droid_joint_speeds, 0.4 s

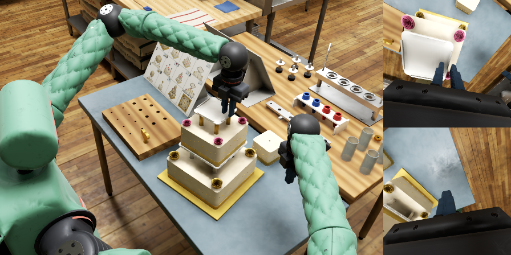R joints 112 56 -103 109 -77 92 -115, 728 -308 256, -1 0 -100, -23 -97 0, 0. L joints 116 25 -95 101 114 -92 89, 694 -37 365, 0 0 -100, 23 -97 0, 16. Torso joints 539. Base. Camera 16 -749 1151, 45 60 -66, 81 -59 1

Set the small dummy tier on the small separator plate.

[-0.10, -0.42, -0.02, -0.34, 0.01, -0.12, -0.12, 0.56, 0.07, 0.28, -0.01, 0.11, 0.03, -0.09, -0.14, 0.85, -0.001, 0.000, 0.000, 0.000]
